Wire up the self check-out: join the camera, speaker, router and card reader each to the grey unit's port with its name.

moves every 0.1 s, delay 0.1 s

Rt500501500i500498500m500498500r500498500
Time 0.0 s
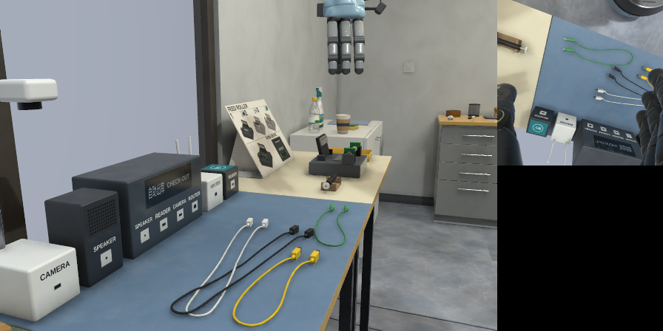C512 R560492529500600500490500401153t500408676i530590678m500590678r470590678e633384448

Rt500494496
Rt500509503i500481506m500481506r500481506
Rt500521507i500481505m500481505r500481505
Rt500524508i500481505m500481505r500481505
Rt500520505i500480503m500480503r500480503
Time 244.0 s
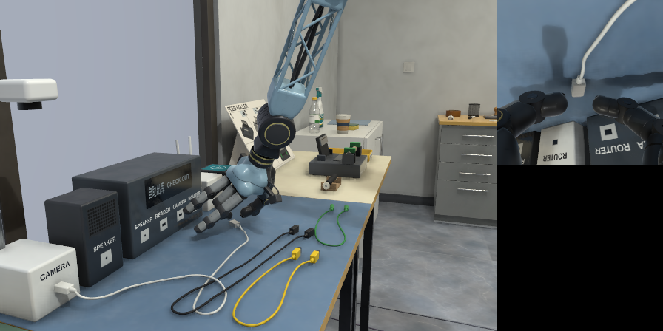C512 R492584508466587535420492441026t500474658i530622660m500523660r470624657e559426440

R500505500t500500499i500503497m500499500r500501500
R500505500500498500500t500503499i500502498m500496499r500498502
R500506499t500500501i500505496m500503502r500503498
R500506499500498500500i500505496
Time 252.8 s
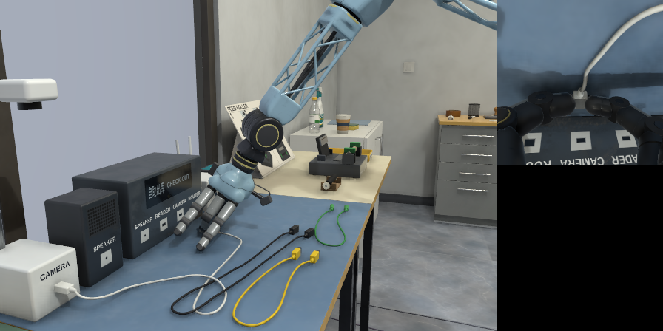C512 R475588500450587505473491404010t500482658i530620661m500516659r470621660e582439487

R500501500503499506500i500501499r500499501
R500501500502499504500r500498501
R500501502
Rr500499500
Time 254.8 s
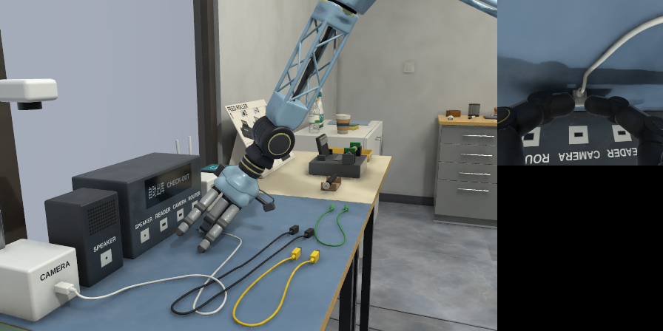C512 R475588500443582507476491403010t500482658i530617662m500515659r470615665e573434473

Rt500507496i500496504m500489494r500496502
Ri500493505m500488494r500498502
Rt500508496i500495503m500487493r500498502
R500499501i500497502r500498502
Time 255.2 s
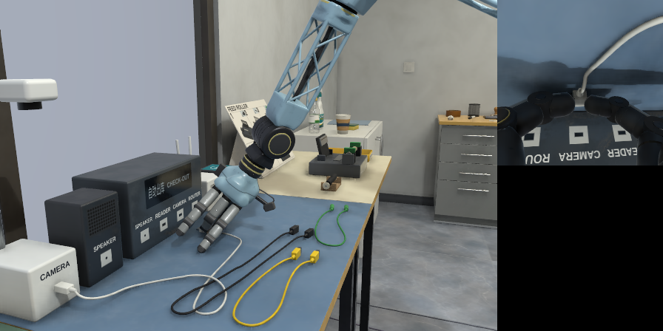C512 R475588500442582506476491403010t500482658i530616664m500515660r470612667e573434474

R500498501t500509495i500494504m500486492r500497502
R500496501i500492505m500485492
R499495500
R499494500t500510494i500494504m500484491r500498501
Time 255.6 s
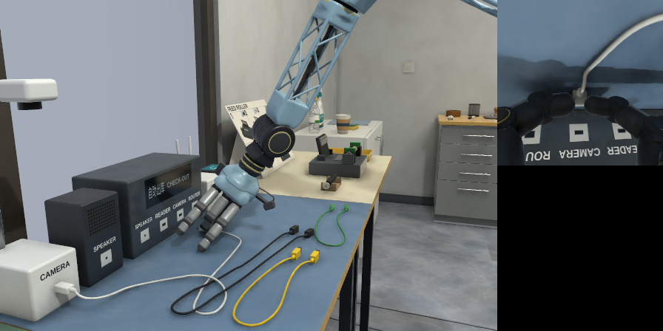C512 R475587500443582507476491403010t500482658i530612667m500515660r470609669e574433474

R499493500t500511494i500495503m500483490r500497501
R499492500t500510494i500494504m500484491r500495503
R499491501t500508496i500492504m500487493r500492504
R498491501i500492504r500492505
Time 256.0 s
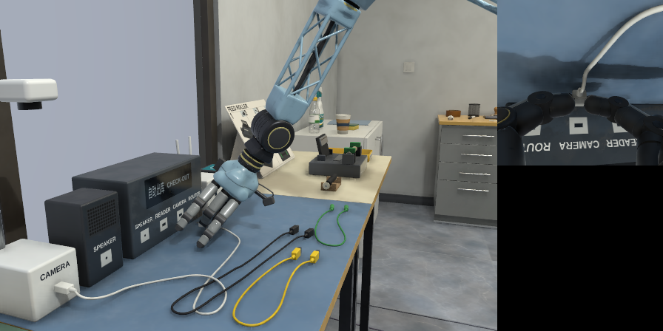C512 R475584500443582507476492403010t500482658i530603672m500515660r470604672e576431474

R497491502i500492504r500493504
R497492502t500508495r500494503
R497493501
R498495501
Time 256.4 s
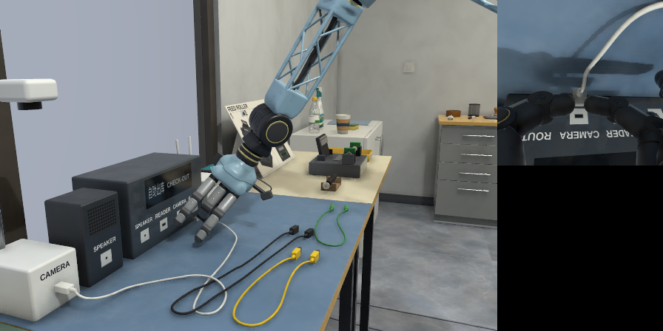C512 R473581501443582507476492403010t500482658i530596676m500515660r470596676e579431477

hold
hold
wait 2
Ri500513493r500515492
Ri500516491r500516491
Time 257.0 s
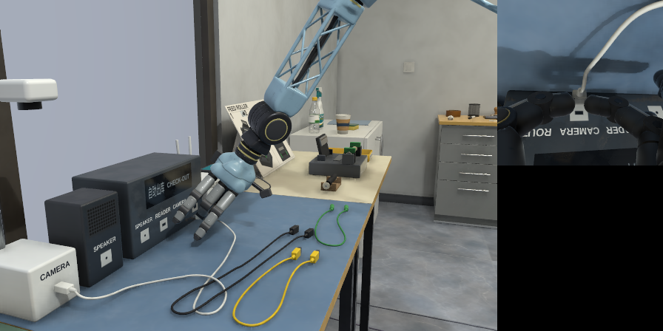C512 R473580501443582507476492403010t500482658i530596676m500515660r470596676e579431477

Ri500516491r500516490
Ri500515489r500515489
Ri500514489r500515489
Ri500512490
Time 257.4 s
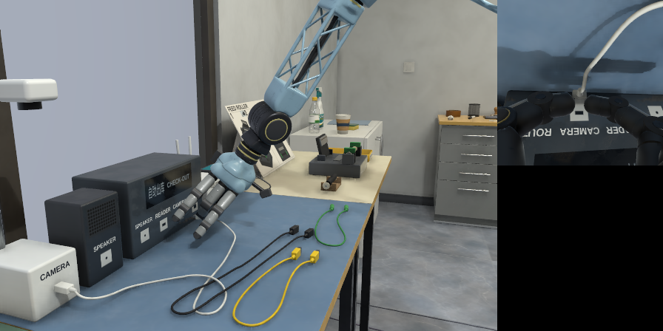C512 R473580501443582507476492403010t500482658i530614666m500515660r470614665e579431477

Ri500506495r500507494
Ri500504497
hold
hold
R498500499501500500500
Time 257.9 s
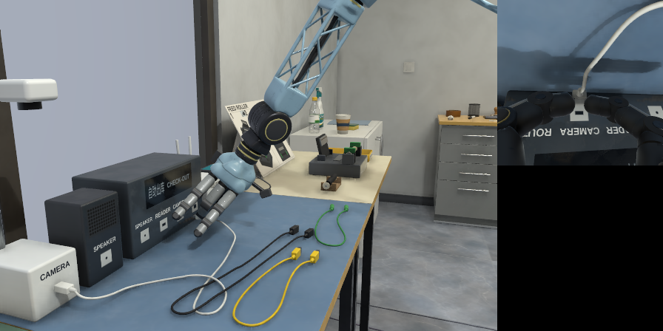C512 R473580501443582507476492403010t500482658i530626655m500515660r470624657e579431477

R496500499501501501500
R493500498502502501500
R492499500503502502500
R490499500503502502500
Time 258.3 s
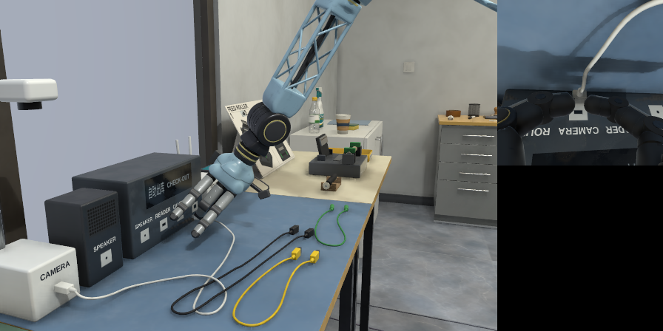C512 R472580500442581509475492404010t500482658i530626655m500515660r470624657e575430472

R490499500503502501500
R491499501503502501500
R492499500
R493499500
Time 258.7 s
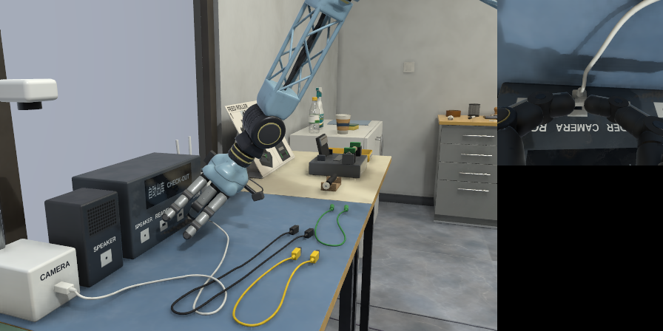C512 R467580501440579514472496404010t500482658i530626655m500515660r470624657e567430461

R495500502
R496500502
R496500501
hold
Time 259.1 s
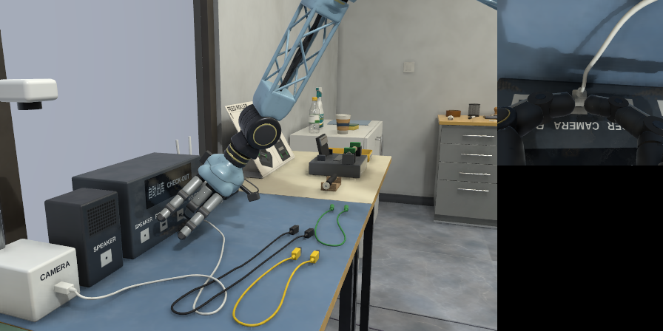C512 R465580501440579514472496404010t500482658i530626655m500515660r470624657e567431462

R498499501
R499499501
hold
hold
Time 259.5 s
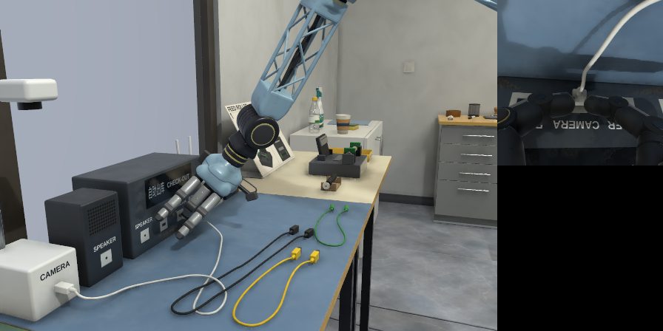C512 R464579501440579514472496404010t500482658i530626655m500515660r470624657e567431462

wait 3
R499500500500500499500
R499501500499500498500
R499500501499500497500
R499501501498500496500
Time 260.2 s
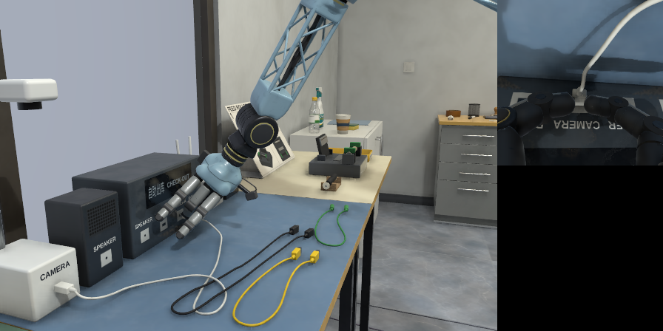C512 R465580501442580514472496404010t500482658i530626655m500515660r470624657e569432466

R499500501498500496500
R499499501
R499499500499500498500
hold
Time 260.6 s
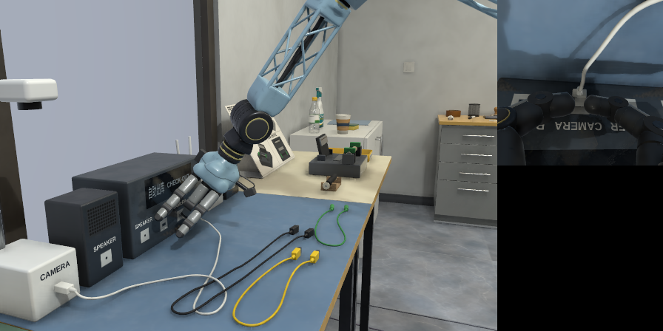C512 R464579502445583513472496404010t500482658i530626655m500514660r470624657e574434475

hold
hold
R499500500
hold
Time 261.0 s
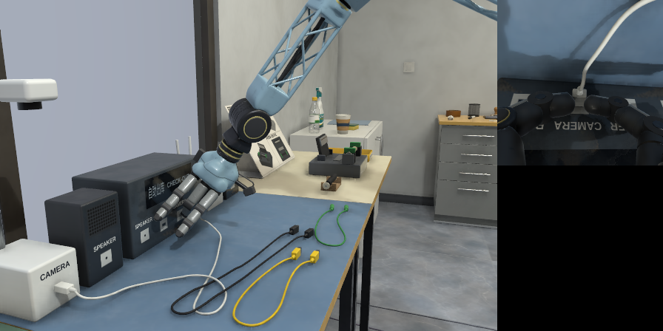C512 R464579502446583512472496404010t500482658i530626655m500515660r470624657e575434476

hold
R498501501
hold
R497500501
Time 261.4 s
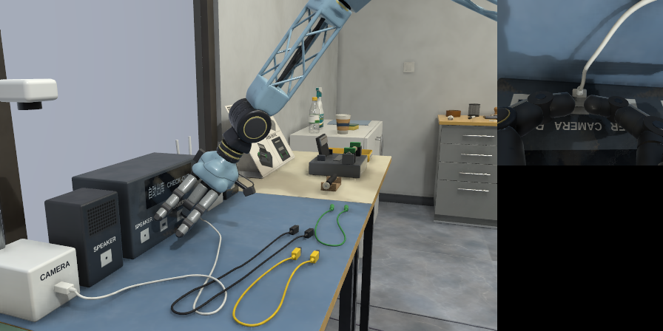C512 R464580502446583512472496404010t500482658i530626655m500515660r470624657e575435477

hold
hold
R497500501
hold
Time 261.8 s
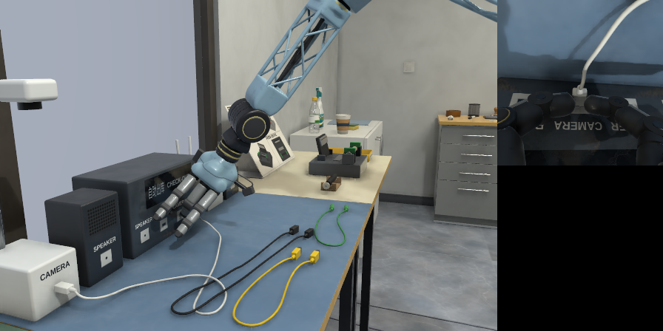C512 R464580502446584512472496404010t500482658i530626655m500515660r470624657e575435477

hold
hold
hold
hold
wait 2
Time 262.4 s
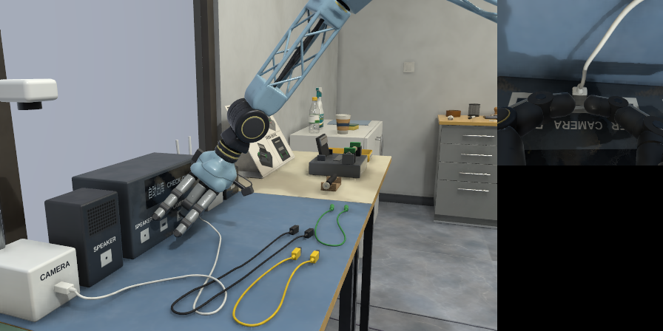C512 R463580502446584512472496404009t500482658i530626655m500514660r470624657e575435477

hold
R499500500
hold
R499499500
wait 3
R497499501
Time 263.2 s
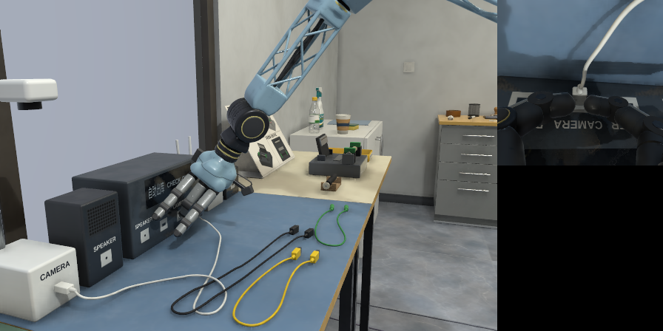C512 R463579502446584512472496404009t500482658i530626655m500514660r470624657e575435477

R495499502
R495500502
hold
hold
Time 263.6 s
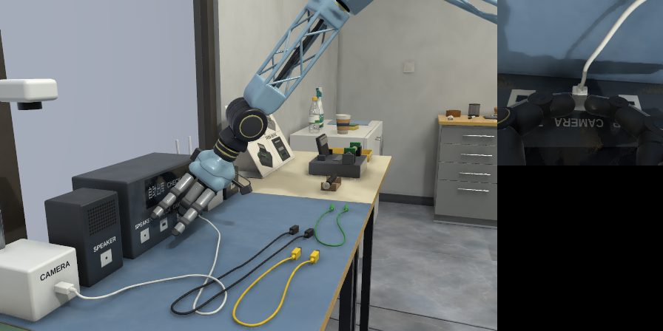C512 R462579503446584512472496404010t500482658i530626655m500515660r470624657e576436479

hold
hold
hold
hold
hold
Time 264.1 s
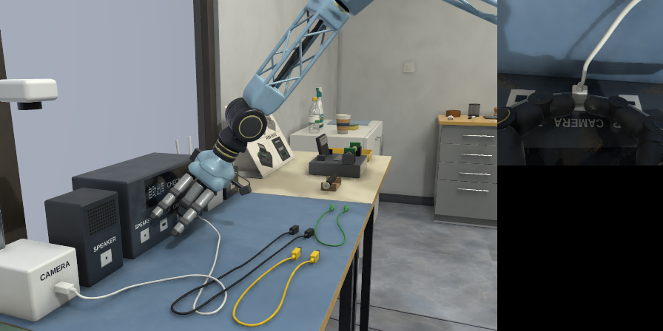C512 R462579503446583512472496404009t500482658i530626655m500514660r470624657e576436479

R497500501
R495501502
hold
hold
R497500501r500505495
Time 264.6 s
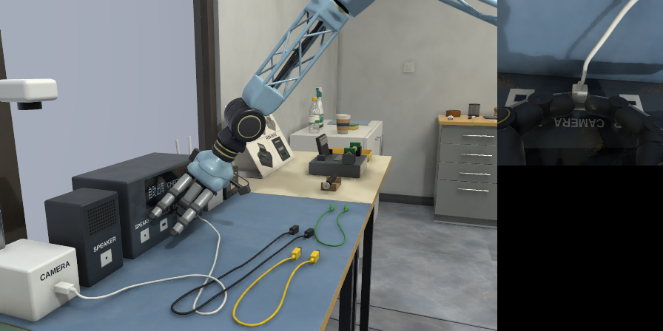C512 R461579503446583512472496404009t500482658i530626655m500515660r470625657e576437480

hold
Rr500505495
Rr500505495
hold
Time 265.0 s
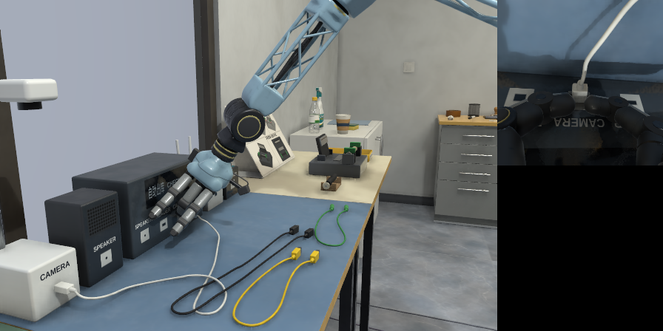C512 R461579503446583512472496404009t500482658i530626655m500515660r470628654e576437480

Rr500502498
hold
Rt500504498m500493497r500498503
R500500500t500501500m500499500r500500501
Rt500499500m500501500
Rr500499501
Rt500498500m500502500r500501500
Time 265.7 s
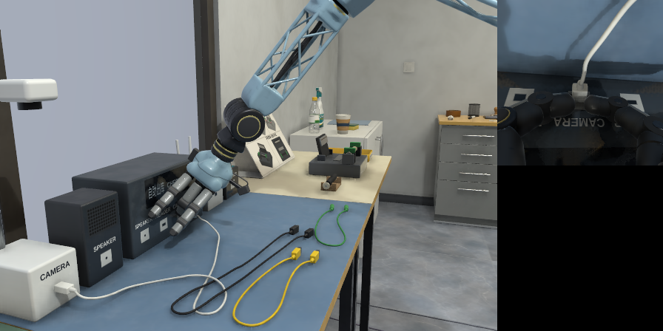C512 R461579503446583512472496404010t500482658i530626655m500515660r470630651e576437480

Rt500498500m500502500r500500501
Rt500496500m500504500r500499501
Rr500500501
Rm500503500
Rr500501499
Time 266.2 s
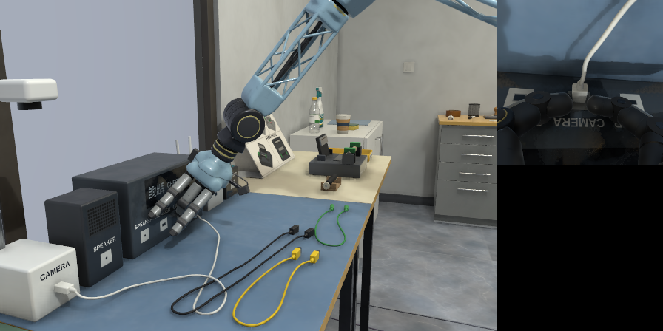C512 R461579503446583512472496404017t500478658i530626655m500519660r470629652e576437480

hold
hold
R501500500r500499501
R502500499
R504500498
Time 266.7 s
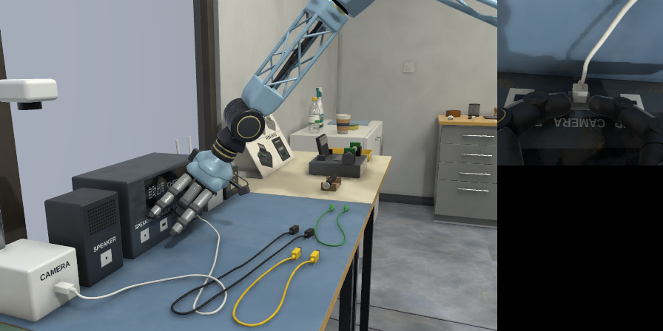C512 R461579503446583512472496404019t500478658i530626655m500520660r470630652e576437479

R505500497i500499501r500499501
R506500497r500497503
R507500497r500496504
R508500498
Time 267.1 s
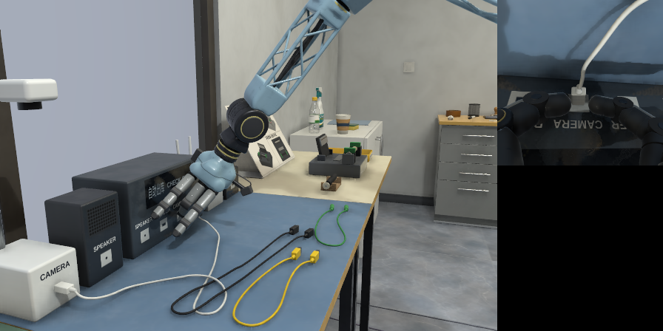C512 R463579502446583512472496404019t500478658i530625656m500520660r470627654e575435477

R507499497
R506499497r500499501
R506500497r500499501
R505501498
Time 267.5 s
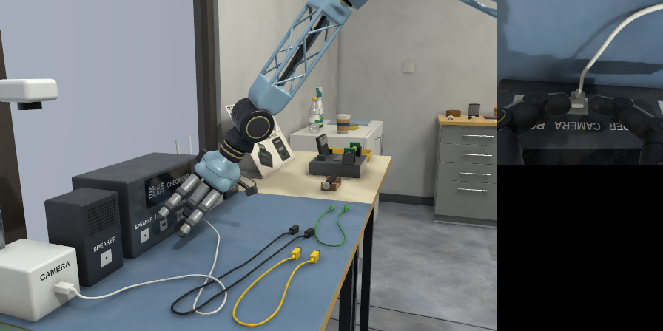C512 R466579501446583512472496404019t500478658i530625656m500520660r470626656e575432474

R503500499
hold
R501500500
hold
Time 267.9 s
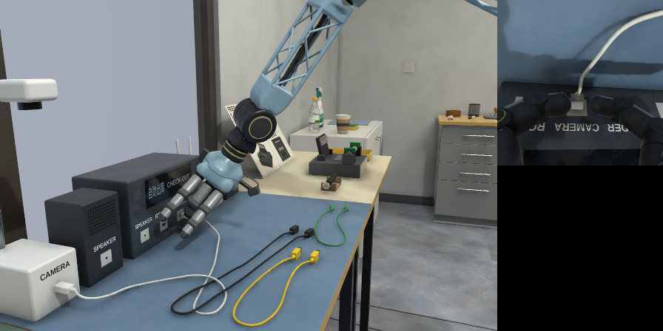C512 R467579501446583512472496404019t500478658i530625656m500520660r470625657e575432474

hold
hold
R500499499500501500500
R501500499500502500500
R502501497500503500500
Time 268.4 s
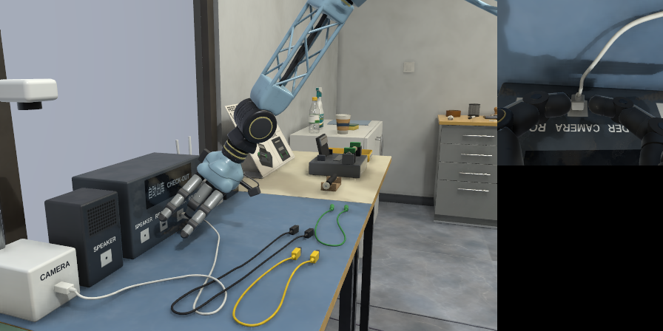C512 R467579501446583513471496404019t500478658i530625656m500520660r470625657e574432473

R502502498500504500500
R502501498500504500500
R501501499
R501502499500501499500
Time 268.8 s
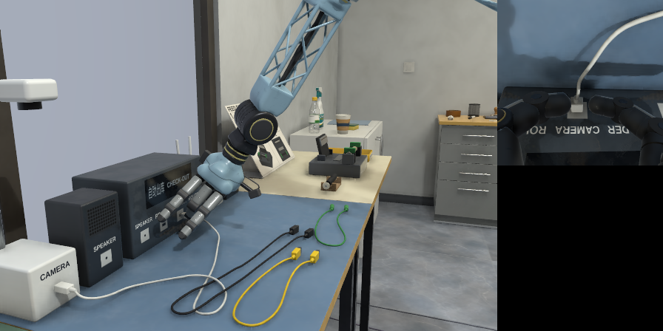C512 R468580500447583515466495406019t500478658i530625656m500520660r470625657e570430465

R500503500
hold
R499501500
hold
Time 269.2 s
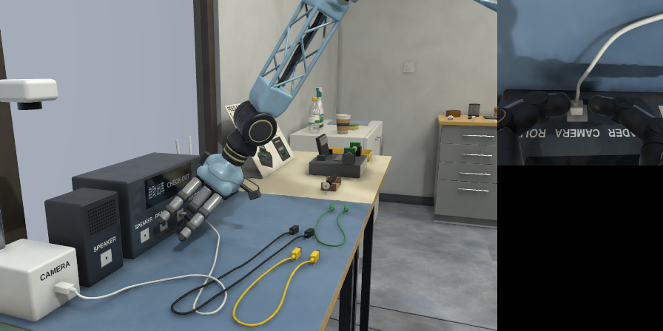C512 R468581500448584515466495406019t500478658i530625656m500520660r470625657e570430466

R500501500
hold
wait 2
Rt500504500m500497500
R499500501t500505500m500495500
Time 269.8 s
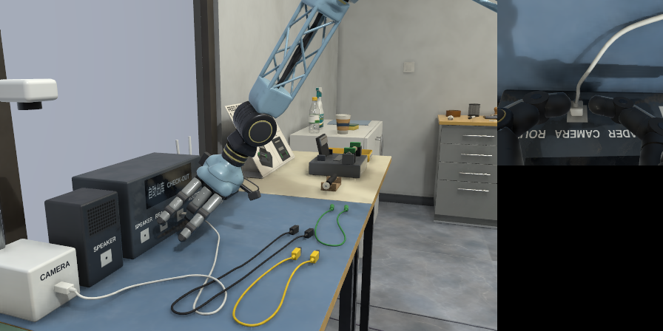C512 R468581500448584515466496406019t500478658i530625656m500520660r470625657e569431466

hold
Rt500501500m500499500
Rt500501500i500498502m500498499r500498501
Rt500499500i500499500m500499500r500499500
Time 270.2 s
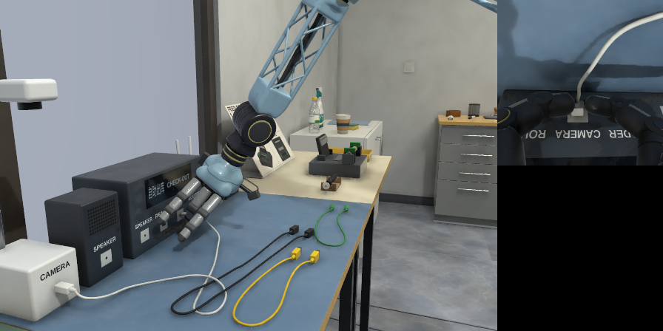C512 R468581500448584515466496406011t500482658i530625657m500516660r470624657e570431466

Rm500499500
Rt500501499i500499501m500497499r500500501
Rt500501500i500503497m500499500r500501499
Ri500504496r500501500
Rt500503499i500501499m500497499r500496503
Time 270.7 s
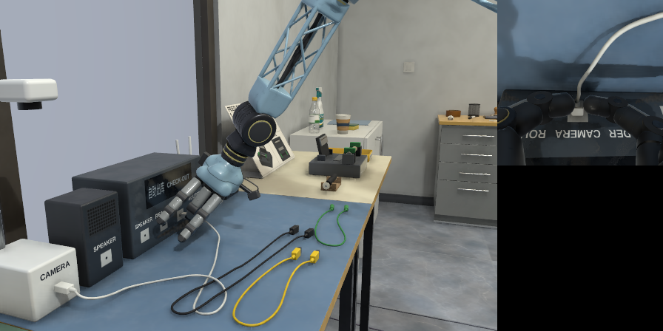C512 R468581500448584515466496406008t500482658i530621660m500513659r470625657e570431466

Rt500500501i500503497m500501500r500501500
Rt500502499i500503497m500498499r500499501
R499500500t500501500i500505496m500502501r500503498
Rt500501500
R498500501
Ri500504496
